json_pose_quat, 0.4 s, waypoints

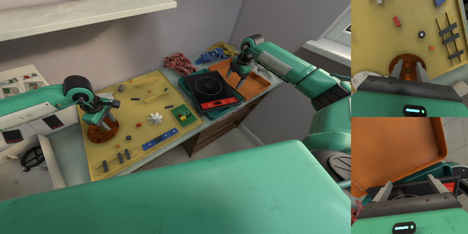R 619 -469 885, 0 0 -100, -100 -7 0, 100. L 452 231 887, -1 0 -100, -92 38 1, 38. Base. Camera 124 -14 1358, 54 -11 -83, -20 -98 0
{"right": {"position": [0.619, -0.469, 0.885], "rotation": [0.001, -0.731, 0.682, 0.001], "gripper": 0.100}, "left": {"position": [0.452, 0.231, 0.887], "rotation": [0.002, 0.556, -0.831, -0.003], "gripper": 0.038}, "base": [0.000, 0.000, 0.000]}

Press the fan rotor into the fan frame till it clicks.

{"right": {"position": [0.619, -0.470, 0.885], "rotation": [0.002, -0.731, 0.682, 0.001]}, "left": {"position": [0.481, 0.070, 0.878], "rotation": [0.000, 0.412, -0.911, 0.000]}}
